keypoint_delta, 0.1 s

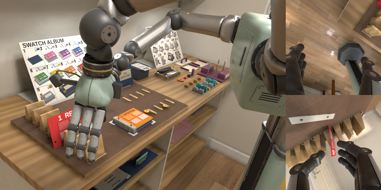R -133 489 889, -38 54 -75, 68 -38 -62, 30, tips 0 -29 145, 23 17 147, 0 18 147, -23 18 147. L -64 341 487, 0 100 0, 16 0 99, 126, tips 0 76 145, 23 -74 147, 0 -74 147, -23 -74 147. Base. Camera 610, 6 43 90, 99 -14 0

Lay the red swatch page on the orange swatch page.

R486512496500475482488489501t500508499i500498500m500498500r500498500 L500500500500501500500501500 B500500500
